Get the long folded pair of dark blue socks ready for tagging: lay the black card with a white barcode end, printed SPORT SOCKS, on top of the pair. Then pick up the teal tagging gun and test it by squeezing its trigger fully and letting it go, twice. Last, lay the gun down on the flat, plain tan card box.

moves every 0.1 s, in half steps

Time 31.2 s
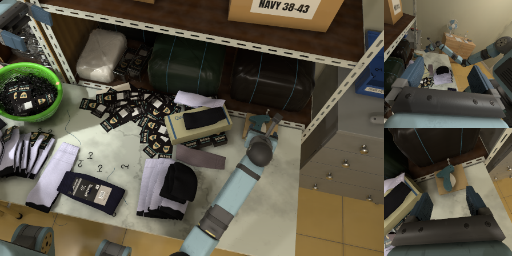C563 R572753375527565571594500465072e503751265 L412658394591507460461488409094e286686367

hold
hold
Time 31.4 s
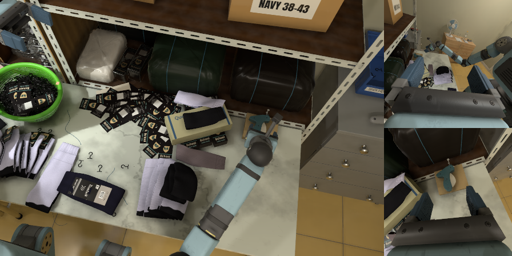C563 R572753375527565571594500465072e503751265 L412658394591507460461488409094e286686367

hold
hold
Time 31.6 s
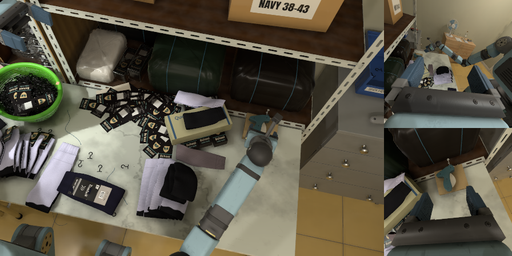C563 R572753375526565571594500465072e503751265 L412658394591507460461488409094e286686367

done
